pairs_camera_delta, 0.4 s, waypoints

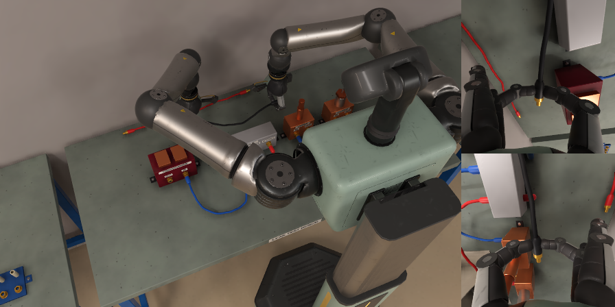R 161 -184 1586, 1 56 83, -39 -76 52, 8, tips 0 -15 128, 23 89 140, 0 10 130, -23 82 143. L -137 -112 1547, 0 54 84, 5 84 -54, 8, tips 0 15 128, 23 -89 140, 0 -10 129, -23 -80 144. Base. Camera 1372, -4 -54 -84

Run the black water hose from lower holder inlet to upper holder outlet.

R: position x=+7 y=+10 z=-41 rotation rx=-0.6 ry=-8.3 rz=-12.4 grip=-8 thumb thumb_x=+0 thumb_y=+12 thumb_z=-7 index index_x=+0 index_y=+0 index_z=+0 middle middle_x=+0 middle_y=-19 middle_z=-12 ring ring_x=+0 ring_y=-4 ring_z=+1 | L: position x=+17 y=+14 z=-39 rotation rx=+0.3 ry=+5.1 rz=+7.7 grip=-8 thumb thumb_x=+0 thumb_y=-12 thumb_z=-7 index index_x=+0 index_y=+0 index_z=+0 middle middle_x=+0 middle_y=+19 middle_z=-12 ring ring_x=+0 ring_y=+0 ring_z=+0 | base forward=+0 left=+0 turn_left=+0.0
